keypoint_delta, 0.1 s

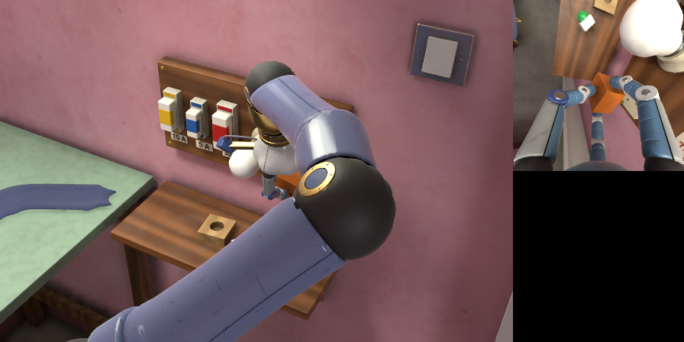R 52 664 846, 13 94 31, 60 -32 73, 33, tips 0 -13 147, 28 11 149, -27 13 150. Camera 1672, 0 60 80, 100 0 0

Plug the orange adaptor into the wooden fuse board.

R510498516521496499496505483t500500500i488498497m513497497
